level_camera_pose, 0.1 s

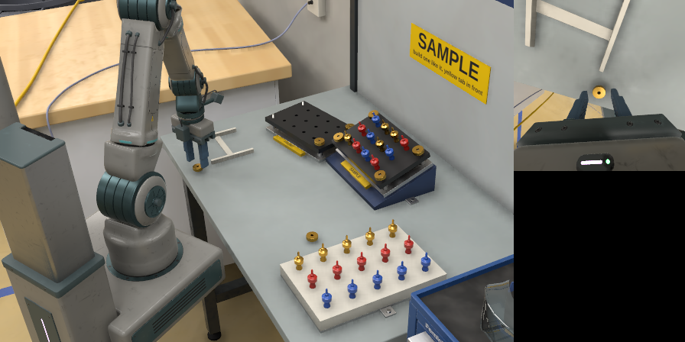R -223 949 1504, 0 100 0, 74 0 -67, 42. Base. Camera 1782, -4 55 83, 100 7 0
R444737626500600500574500433042 B500500500

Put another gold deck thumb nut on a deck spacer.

R444741626500600500574500432042
